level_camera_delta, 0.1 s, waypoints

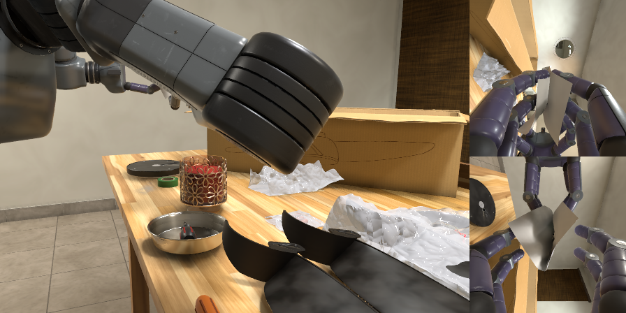R -144 -21 1040, -26 0 97, 0 -100 0, 93, tips 22 -57 176, 22 55 176, -22 58 176, -22 -54 176. L -193 -33 1114, 96 0 27, 0 -100 0, 0, tips 22 12 175, 22 -7 174, -22 -10 174, -22 9 174. Camera 296, 0 18 98, 100 0 0

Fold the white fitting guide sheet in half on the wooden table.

R495496510500499500485t500505500i500489500m500488500r500512500 L500500500500500500500t500489495i500515493m500518492r500483491
